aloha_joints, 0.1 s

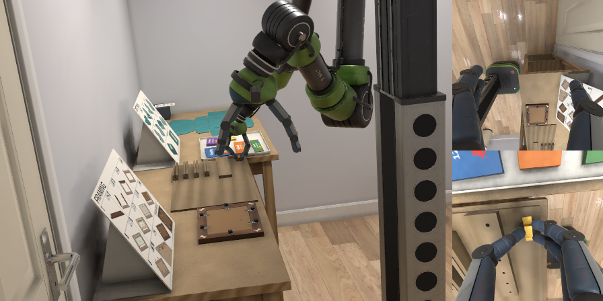R joints 67 22 42 46 -56 89, 340 -652 831, 1 -1 -100, -100 -1 -1, 9, tips 0 -12 145, 12 14 147, -12 14 146. L joints 54 6 129 37 -108 137, 358 496 1192, 2 2 -100, 99 -14 2, 126, tips 0 75 145, 12 -74 147, -12 -74 147. Torso joints 828. Base. Camera 451 1565 1502, -3 -96 -28, -99 6 -11
[0.948, 0.102, 2.248, 0.646, -1.878, 2.398, 1.00, 0.000, 0.075, 0.145, 0.012, -0.074, 0.147, -0.012, -0.074, 0.147, 1.161, 0.389, 0.731, 0.805, -0.974, 1.547, 0.07, 0.000, -0.012, 0.145, 0.012, 0.014, 0.147, -0.012, 0.014, 0.146, 0.828, 0.000, 0.000, 0.000]

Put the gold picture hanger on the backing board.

[0.948, 0.102, 2.248, 0.647, -1.878, 2.398, 1.00, 0.000, 0.075, 0.145, 0.012, -0.074, 0.147, -0.012, -0.074, 0.147, 1.160, 0.379, 0.758, 0.797, -0.986, 1.562, 0.00, 0.000, -0.008, 0.144, 0.012, 0.008, 0.145, -0.012, 0.009, 0.145, 0.828, 0.000, 0.000, 0.000]
